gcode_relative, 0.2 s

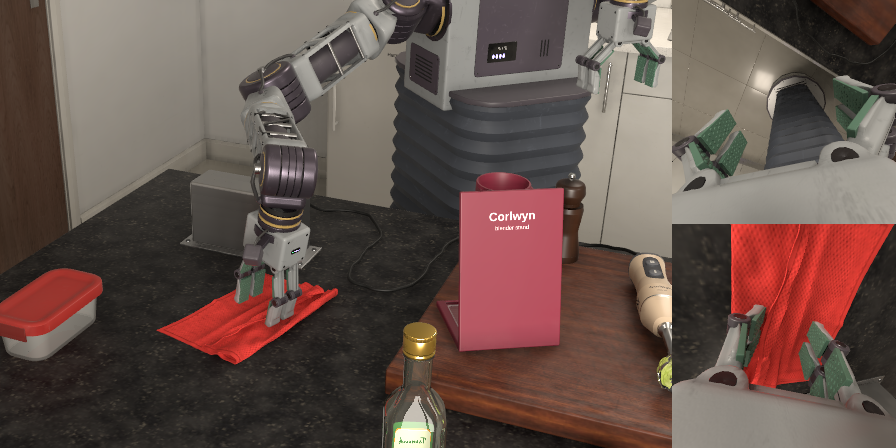R 531 -699 29, -20 -9 -98, -88 -42 22, 56. L 430 -6 270, 0 0 -100, 0 -100 0, 112. Camera 1790 -1124 761, -84 36 -41, 39 92 2

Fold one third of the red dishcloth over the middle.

T1 G91 G1 X-10.9 Y-4.6 Z0.9
T2 G91 G1 X0.0 Y-0.1 Z0.0
